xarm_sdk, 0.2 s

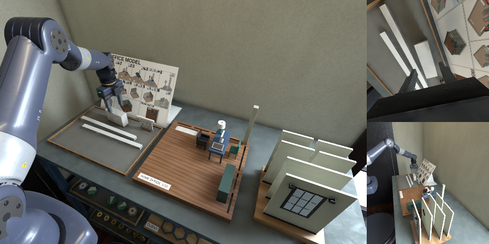R 638 203 113, 0 0 -100, 99 -16 0, 58. Base. Camera 56 -373 660, 71 28 -65, 37 -93 1
arm.set_servo_cartesian([637.6, 203.3, 113.4, 179.9, 0.1, 80.8])
arm.set_gripper_position(446)
base.move(0.0, 0.0, 0.0)

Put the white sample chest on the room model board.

arm.set_servo_cartesian([638.0, 202.7, 106.3, 179.9, 0.1, 80.8])
arm.set_gripper_position(399)
